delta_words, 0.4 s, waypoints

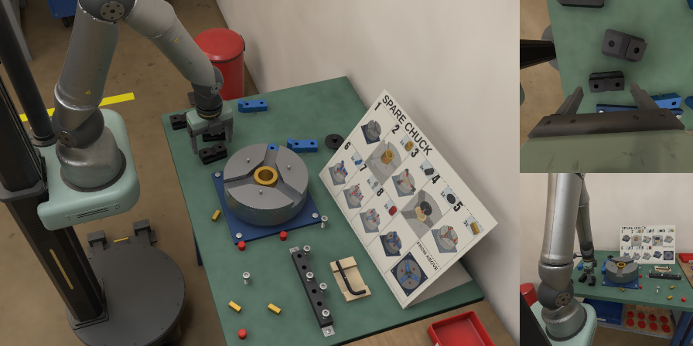R -115 1086 982, 0 100 0, 89 0 45, 88. Base. Camera 1140, 1 78 63, 100 -1 0

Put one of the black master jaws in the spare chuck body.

R right 1 down 19 away 1 tipaway 0 B500500500
